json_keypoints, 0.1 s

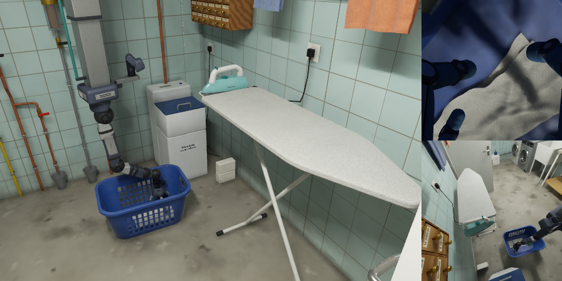R 253 -58 54, 4 -1 -100, -23 -97 0, 124, tips 0 -33 147, 58 0 147, 0 107 134, -59 0 147. Base. Camera -508 -1651 1466, 54 70 -47, 79 -62 -2
{"arm": {"points": [247.9, -56.8, 174.0, 269.1, 12.1, 53.9, 236.2, -128.4, 54.2], "thumb": [0.0, -33.3, 146.6], "index": [58.1, -0.5, 147.1], "middle": [-0.2, 106.9, 134.1], "ring": [-58.8, -0.5, 146.7]}, "base": [0.0, 0.0, 0.000]}

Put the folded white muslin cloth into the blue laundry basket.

{"arm": {"points": [249.3, -53.0, 159.1, 266.5, 16.8, 38.8, 232.3, -123.7, 39.3], "thumb": [0.0, -33.2, 146.7], "index": [58.5, -0.5, 147.1], "middle": [-0.2, 107.0, 134.0], "ring": [-58.8, -0.5, 146.6]}}
